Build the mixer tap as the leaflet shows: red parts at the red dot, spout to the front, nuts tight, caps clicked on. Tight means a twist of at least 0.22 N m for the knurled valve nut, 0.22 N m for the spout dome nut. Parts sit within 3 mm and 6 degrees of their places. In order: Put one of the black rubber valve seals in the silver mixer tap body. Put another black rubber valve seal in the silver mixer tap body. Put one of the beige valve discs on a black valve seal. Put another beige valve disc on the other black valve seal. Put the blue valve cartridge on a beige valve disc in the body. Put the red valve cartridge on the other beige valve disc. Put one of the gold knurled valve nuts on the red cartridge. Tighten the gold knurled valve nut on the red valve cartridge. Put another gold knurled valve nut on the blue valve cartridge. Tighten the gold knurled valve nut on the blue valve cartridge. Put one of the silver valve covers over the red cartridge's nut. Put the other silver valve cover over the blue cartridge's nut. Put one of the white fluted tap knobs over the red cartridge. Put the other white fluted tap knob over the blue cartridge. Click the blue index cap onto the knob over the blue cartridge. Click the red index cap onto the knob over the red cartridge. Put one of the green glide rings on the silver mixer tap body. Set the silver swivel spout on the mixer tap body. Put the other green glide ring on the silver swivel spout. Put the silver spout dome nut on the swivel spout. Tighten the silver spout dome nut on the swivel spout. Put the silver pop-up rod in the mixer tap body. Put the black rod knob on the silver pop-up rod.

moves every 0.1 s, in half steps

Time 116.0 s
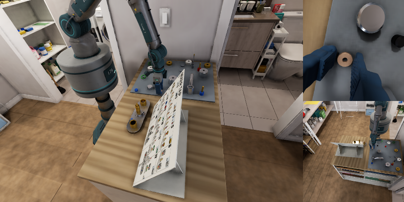C544 R500652428502600509524491597028e460502439

R497498486
R494498483
R494498483502500500500
R495498485504498499500
R495498485508500498500
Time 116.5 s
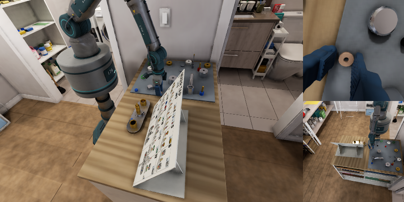C544 R499652423502599510524489597028e459503436

R495498487512500498500
R494498489514500497500
R494498491513500495500
R497498494513500496500
R497496496510500496500
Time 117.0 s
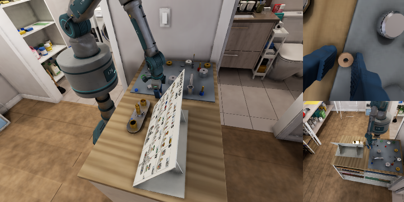C544 R498653420505597522523478595028e457505429

R500496500506500499500
R498498502502500500500
hold
R498498502
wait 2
R498498502
R498500502
hold
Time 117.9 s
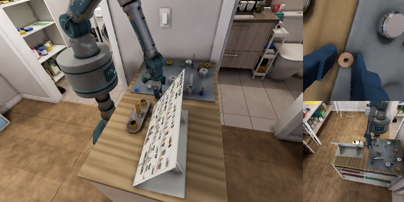C544 R498653420506597524523475594028e457506428

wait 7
R498498502500500500492
hold
hold
hold
hold
hold
R498498502500500500497
hold
hold
hold
R498494500
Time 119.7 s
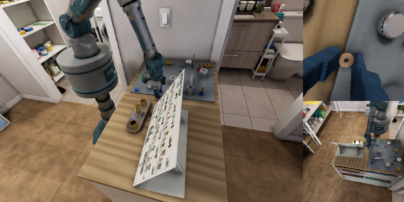C544 R498653420506597525523475594022e457506428

R498488500
R500480502
R498472502
R498462502
R494454501
